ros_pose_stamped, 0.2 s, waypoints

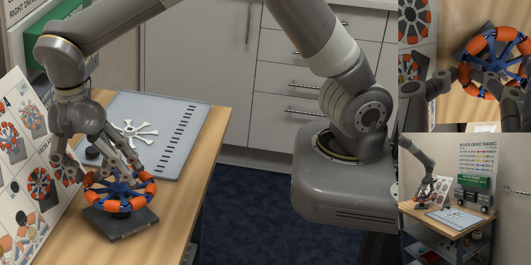R 581 153 910, -14 -1 -99, -99 -6 14, 16, tips 0 -21 175, 30 98 176, 0 18 178, -30 98 175. Camera 221 1160 1640, 12 -85 -51, -99 -16 5
pose: {position: {x: 0.5813, y: 0.1533, z: 0.9096}, orientation: {x: 0.725, y: -0.685, z: -0.047, w: 0.052}}
gripper: {position: 0.0163}
thumb: {thumb_x: 0.0000, thumb_y: -0.0211, thumb_z: 0.1754}
index: {index_x: 0.0303, index_y: 0.0979, index_z: 0.1755}
middle: {middle_x: 0.0000, middle_y: 0.0185, middle_z: 0.1776}
ring: {ring_x: -0.0303, ring_y: 0.0981, ring_z: 0.1754}

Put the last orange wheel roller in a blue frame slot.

pose: {position: {x: 0.5808, y: 0.1535, z: 0.9008}, orientation: {x: 0.725, y: -0.685, z: -0.047, w: 0.052}}
gripper: {position: 0.0017}
thumb: {thumb_x: 0.0000, thumb_y: -0.0109, thumb_z: 0.1719}
index: {index_x: 0.0303, index_y: 0.0978, index_z: 0.1756}
middle: {middle_x: 0.0000, middle_y: 0.0022, middle_z: 0.1713}
ring: {ring_x: -0.0303, ring_y: 0.0981, ring_z: 0.1755}
